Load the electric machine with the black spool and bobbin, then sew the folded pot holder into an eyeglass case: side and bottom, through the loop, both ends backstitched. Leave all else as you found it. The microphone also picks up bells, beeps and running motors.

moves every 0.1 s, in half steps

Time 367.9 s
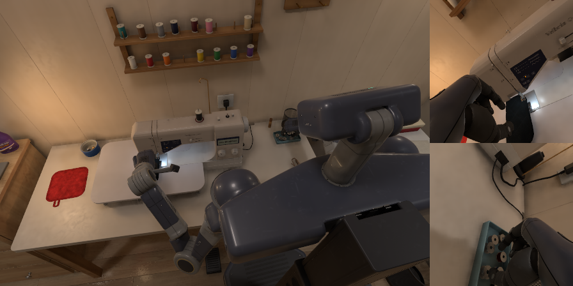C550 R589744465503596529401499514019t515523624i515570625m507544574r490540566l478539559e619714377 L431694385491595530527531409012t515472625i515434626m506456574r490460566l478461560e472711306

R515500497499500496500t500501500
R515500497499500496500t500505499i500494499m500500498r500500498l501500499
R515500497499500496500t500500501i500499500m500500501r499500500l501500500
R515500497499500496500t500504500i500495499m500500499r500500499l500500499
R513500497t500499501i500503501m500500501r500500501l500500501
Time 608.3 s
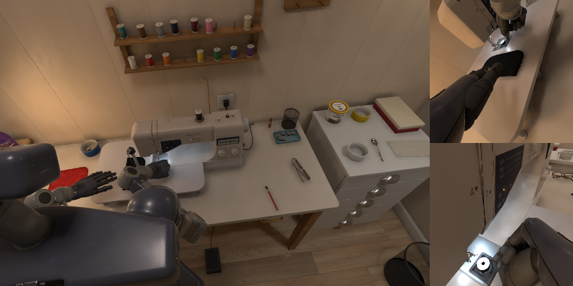C550 R428730409482581555595500532000t521544580i518545624m506544574r490540566l478538560e471717331 L367727369505599515440515422030t556396574i527356597m504347601r482355598l460377585e366719281

Ri498510503
R504512498
Ri497512503
R504512498
Ri497514504
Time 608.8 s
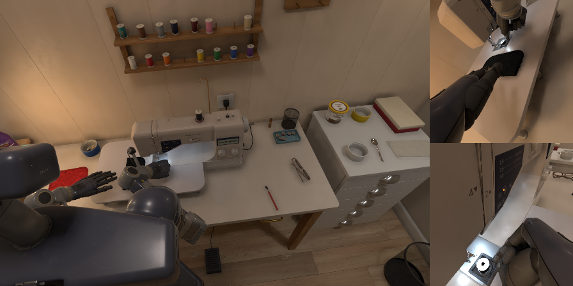C550 R428730409481581555595500532000t521544580i518544623m506544574r490540566l478538560e471718331 L367727369505599515440516422030t556396574i527356597m504347601r482355598l460377585e366719281

Ri497512504
Ri497513504
hold
hold
R506512499i497515504
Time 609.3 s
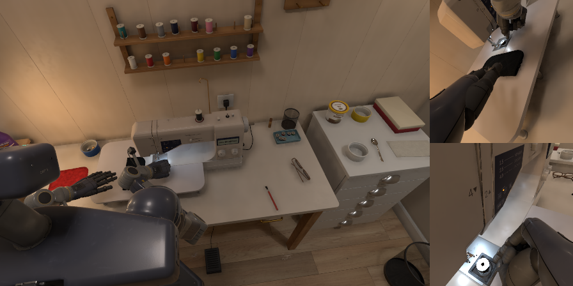C550 R428730409481581555595500532000t521544580i518544623m506544574r490540566l478538560e471718331 L367727369505599515440516422030t556396574i527356597m504347601r482355598l460377585e366719281

Ri497517504
R506512499
R506514499i497518504
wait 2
Ri496518504
R506512501
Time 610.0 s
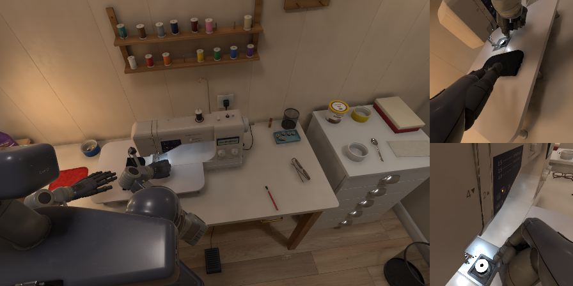C550 R429730409481581555595500532000t521544580i518546624m506544574r490540566l478538560e471718330 L367727369505599515440516422030t556396574i527356597m504347601r482355598l460377585e366719281

R508512499i496519504
R508514499
hold
R506514501
Ri496518504
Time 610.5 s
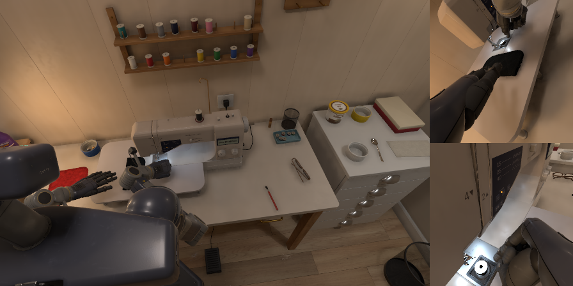C550 R429730409481581555595500532000t521544580i517548624m506544574r490540566l478538560e471718330 L367727369505599515440516422030t556396574i527356597m504347601r482355598l460377585e366719281

hold
hold
Ri497517504
R506514499i497516504
R508514501
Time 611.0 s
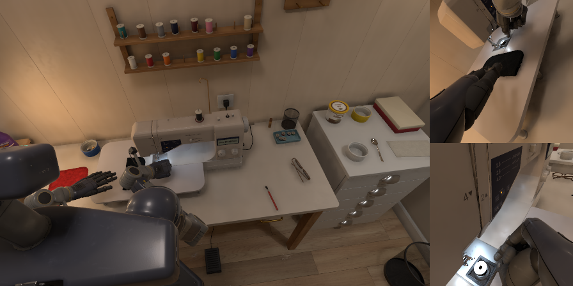C550 R429729409481581555595500532000t521544580i517548624m506544574r490540566l478538560e471718329 L367727369505599515440516422030t556396574i527356597m504347601r482355598l460377585e366719281

R508512501
R508512501i497515504
hold
Ri497515503
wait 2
Ri497515503
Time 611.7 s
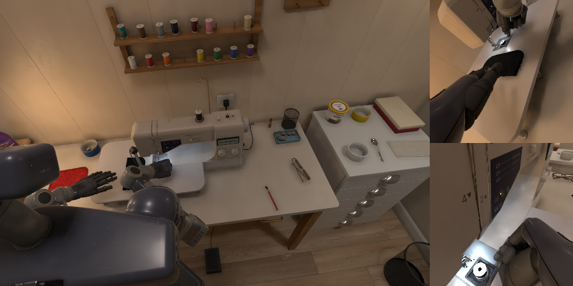C550 R430729410482581555595500532000t521544580i517549625m506544574r490540566l478538560e471718329 L367727369505599515440516422030t556396574i527356597m504347601r482355598l460377585e366719281

R506514499i497515503
R508512499
Ri497515503
R506514499
Ri497514503
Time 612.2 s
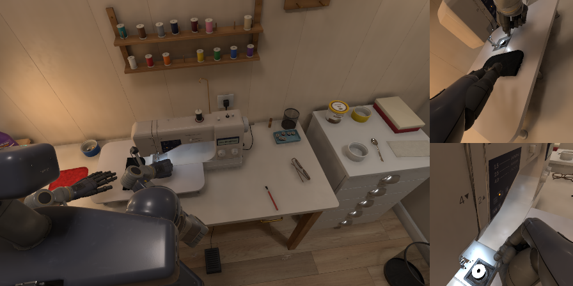C550 R431729410482581555595500532000t521544580i517549625m506544574r490540566l478538560e471718328 L367727369505599515440516422030t556396574i527356597m504347601r482355598l460377585e366719281

hold
hold
Ri497513503
R502512498i497514503
R500510498
R498508498i497512503
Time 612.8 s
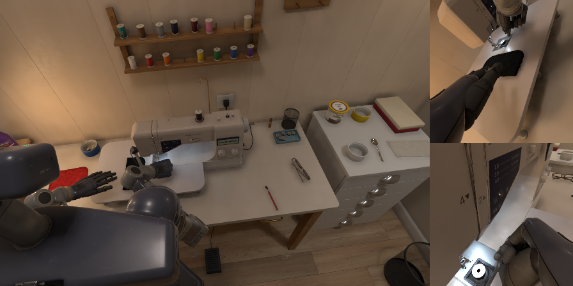C550 R430729409482581555595500532000t521544580i517550625m506544574r490540566l478538560e471718329 L367727369505599515440516422030t556396574i527356597m504347601r482355598l460377585e366719281

R498506498i498512502
R496506498
R496506498i498511502
R494506497i498508502
R494506499i498506502
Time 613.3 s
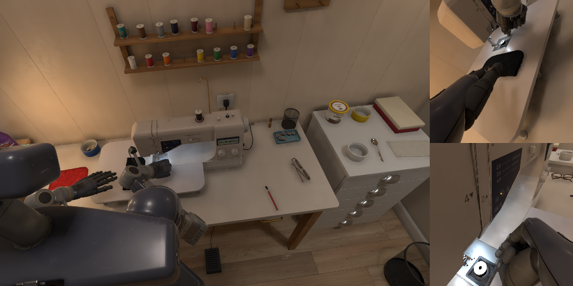C550 R429729409482582555595499532000t521544580i516556626m506544574r490540566l478538560e471718330 L367727369505599515440515422030t556396574i527356597m504347601r482355598l460377585e366719281

R496506500
R498506500i499502500
hold
Ri499500500
Ri500497499
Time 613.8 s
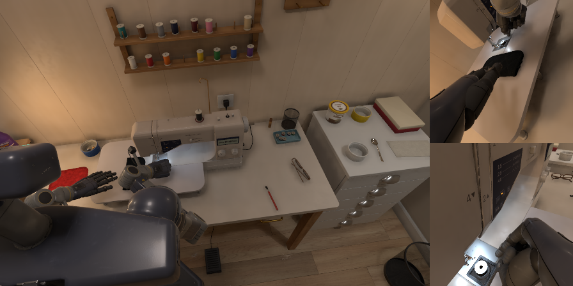C550 R429729409482582555595499532000t521544580i516556627m506544574r490540566l478538560e471718331 L368727369505599515440515422030t556396574i527356597m504347601r482355598l460377585e366719281

Ri500496499
R496506498i500495498
R494504497i501494498
R494504497i501493498
Ri501493498
R498502498i501493498
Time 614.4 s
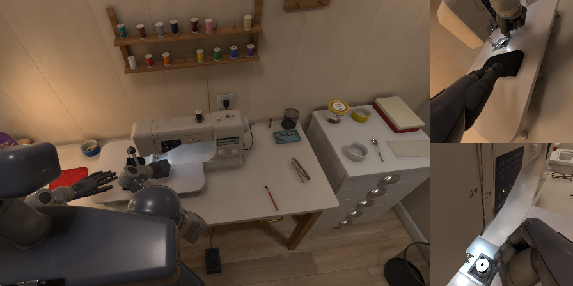C550 R428729409482582554595500532000t521544580i517548624m506544574r490540566l478538560e470718331 L368727370505599515440515422030t556396574i527356597m504347601r482355598l460377585e366719281

Ri501493498
Ri501494497
Ri500502501
hold
R498500498i499507503
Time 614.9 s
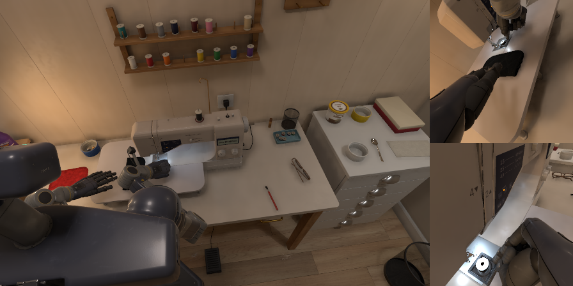C550 R428730409482582554595500532000t521544580i518543623m506544574r490540566l478538560e470718331 L368727370505599515440515422030t556396574i527356597m504347601r482355598l460377585e366719281

R496504498
R496506498i499504501
Ri499504501
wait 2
R498506498
hold
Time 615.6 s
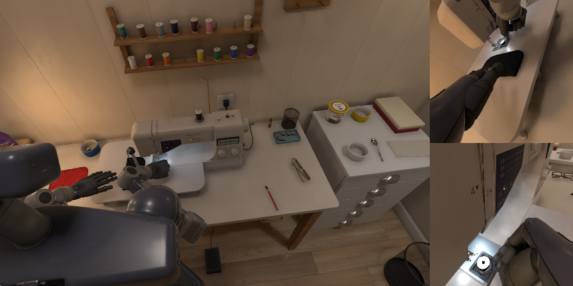C550 R427730409482582555595500532000t521544580i518545624m506544574r490540566l478538560e470718332 L368727369505599515440515422030t556396574i527356597m504347601r482355598l460377585e366719281

R496504498i499505502
R494504497
Ri499505502
Ri499505501
hold
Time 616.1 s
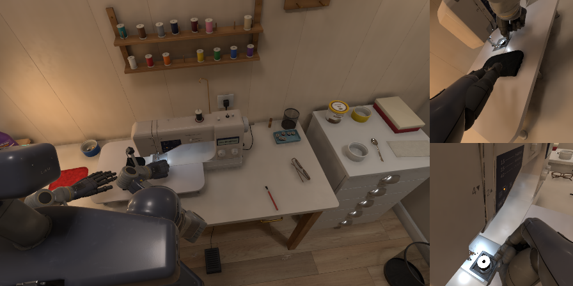C550 R427730409482582555595500531000t521544580i517549624m506544574r490540566l478538560e470717332 L368727369505599515440515422030t556396574i527356597m504347601r482355598l460377585e366719281

R496508500i499502501
Ri499503501
Ri499502501
R496506500i499500500
Ri499502501
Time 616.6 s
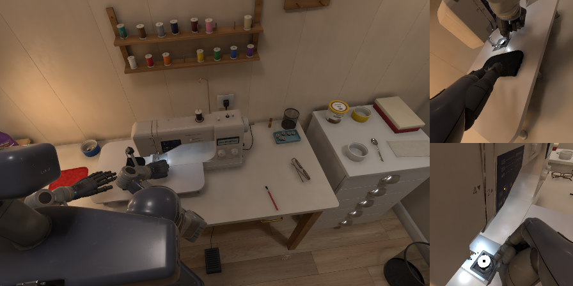C550 R427729409482582555595500531000t521544580i517549625m506544574r490540566l478538560e470717332 L368727369505599515440515422030t556396574i527356597m504347601r482355598l460377585e366719281

R494504499i499501500
hold
R496504500
Ri499502501
hold
Ri499500500
